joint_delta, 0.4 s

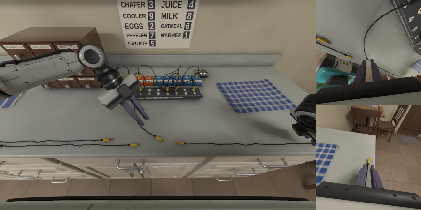R joints 97 90 -113 125 45 -104 -54, 316 -579 49, 0 -70 -71, -100 1 0, 17. L joints 83 42 -83 105 113 -75 109, 383 56 79, -26 -48 -84, 77 -62 12, 17. Torso joints 400. Base. Head 0 50. Camera 147 0 450, 64 0 -77, 0 -100 0

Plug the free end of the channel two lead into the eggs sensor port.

L420515504468563543499500 B500500500
